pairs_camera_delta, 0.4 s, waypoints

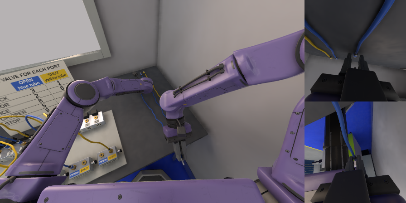R 111 208 433, 18 98 11, 97 -19 15, 11. L -106 -103 825, -33 -7 94, -88 37 -28, 24. Base. Camera 1486, 0 -60 -80

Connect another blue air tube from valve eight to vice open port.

R: position x=+0 y=+0 z=+0 grip=-11 | L: position x=-4 y=+1 z=+10 rotation rx=+0.2 ry=+0.1 rz=+0.0 | base forward=+0 left=+0 turn_left=+0.0
